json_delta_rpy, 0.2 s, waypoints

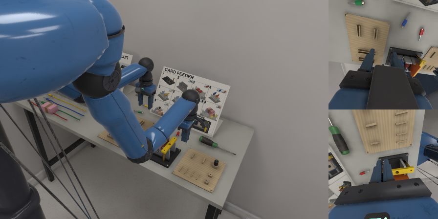R 522 -284 123, 0 0 -100, -100 0 0, 8. L 592 -10 172, 0 0 -100, 0 -100 0, 50. Base. Camera -264 -582 855, 73 39 -57, 50 -86 5

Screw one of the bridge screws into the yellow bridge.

{"right": {"position": {"x": 5.7, "y": 32.6, "z": 1.2}, "rotation": {"roll": 0.2, "pitch": 0.0, "yaw": 0.0}, "grip": 0.00}, "left": {"position": {"x": -0.1, "y": 0.0, "z": 0.0}}, "base": {"forward": 0.1, "left": -0.2, "turn_left": 0.0}}
